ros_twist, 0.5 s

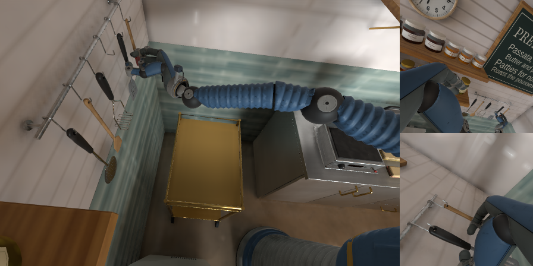R 1080 -750 1455, 100 -2 -1, -2 -99 -11, 26, tips 30 38 176, 30 111 178, 11 70 116, -18 66 102. L 591 72 2010, 10 -84 -53, -99 -15 5, 154, tips 26 17 196, 37 -167 199, 7 -168 200, -22 -169 194. Camera 786 -145 1974, -3 -50 -86, -99 -8 8

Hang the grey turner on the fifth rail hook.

right_twist: {linear: {x: -0.042, y: -0.001, z: -0.001}, angular: {x: 0.00, y: 0.00, z: 0.00}}
right_gripper: {position: 0.025}
right_thumb: {thumb_x: 0.000, thumb_y: 0.002, thumb_z: 0.000}
right_index: {index_x: 0.000, index_y: 0.000, index_z: 0.000}
right_middle: {middle_x: 0.000, middle_y: -0.001, middle_z: 0.002}
right_ring: {ring_x: 0.000, ring_y: -0.001, ring_z: 0.002}
left_twist: {linear: {x: 0.001, y: 0.000, z: 0.000}, angular: {x: 0.00, y: 0.00, z: 0.00}}
left_gripper: {position: 0.154}
left_thumb: {thumb_x: 0.000, thumb_y: 0.000, thumb_z: 0.000}
left_index: {index_x: 0.000, index_y: 0.000, index_z: 0.000}
left_middle: {middle_x: 0.000, middle_y: 0.000, middle_z: 0.000}
left_ring: {ring_x: 0.000, ring_y: 0.000, ring_z: 0.000}
